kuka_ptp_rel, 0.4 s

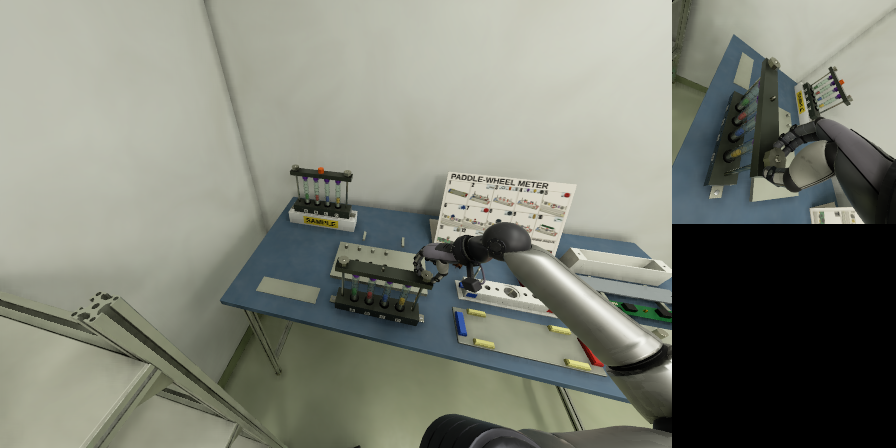R joints 108 116 84 121 -83 -67 -13, 352 -385 1056, 0 0 -100, 95 30 0, 22, tips 13 21 104, 20 55 105, 5 55 105, -8 34 52. Torso joints 828. Base. Head -24 40. Camera 127 -38 1511, 70 -31 -64, -41 -91 0

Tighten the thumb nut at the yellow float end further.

PTP_REL {A1 -0.62, A2 0.70, A3 0.61, A4 2.03, A5 -3.39, A6 0.68, A7 6.44}
GRIP(6.9)
SET_thumb({thumb_x 1.7, thumb_y 8.6, thumb_z -5.6})
SET_index({index_x -1.0, index_y -5.4, index_z -2.4})
SET_middle({middle_x 0.2, middle_y -3.0, middle_z -2.2})
SET_ring({ring_x 0.0, ring_y 0.1, ring_z -3.0})
